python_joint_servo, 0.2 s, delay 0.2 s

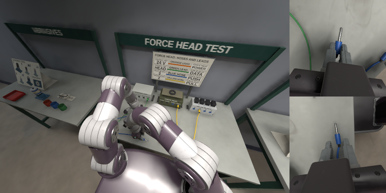R joints -62 39 25 86 -13 44 157, 269 122 912, 3 -28 -96, -100 -9 0, 26. L joints 7 15 47 93 40 24 -106, 432 177 935, 13 -25 -96, -89 -46 -1, 14. Torso joints 759. Base. Camera 18 25 1635, 65 19 -73, 29 -96 0
right.servo_j([-1.074, 0.681, 0.438, 1.500, -0.227, 0.773, 2.742])
right.gripper.move(0.026)
left.servo_j([0.121, 0.257, 0.819, 1.627, 0.694, 0.419, -1.852])
left.gripper.move(0.014)
torso.move(0.759)
base.move(0.000, 0.000, 0.000)

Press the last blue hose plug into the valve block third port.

right.servo_j([-1.055, 0.707, 0.480, 1.506, -0.224, 0.658, 2.746])
left.servo_j([0.122, 0.257, 0.819, 1.627, 0.692, 0.419, -1.852])
left.gripper.move(0.000)
